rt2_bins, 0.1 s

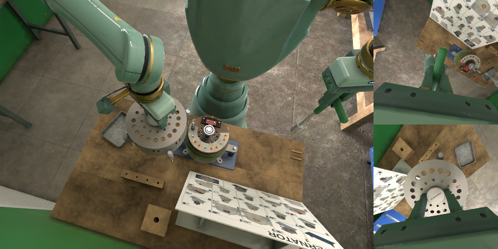R 472 -157 1102, 0 0 -100, -50 -86 0, 45. L 359 220 1171, 0 0 -100, 34 -94 0, 14. Base. Camera 675 -20 1574, -40 -11 -91, -28 96 0

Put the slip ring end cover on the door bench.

0 133 118 116 129 129 124 175 128 128 128 128 128 128 255 128 128 128
